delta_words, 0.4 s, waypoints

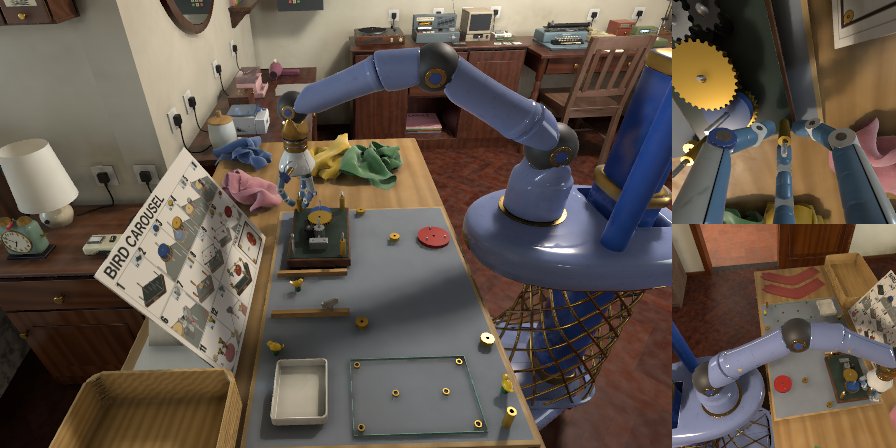R -112 578 917, -2 100 -1, -73 0 69, 23, tips 0 -20 146, 17 10 147, -16 9 146. Base. Camera 648, -2 58 81, 100 3 0

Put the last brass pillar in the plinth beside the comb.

R right 5 up 32 near 7 ccw 1 open 1t500500500i500500500m500500500 B500500500
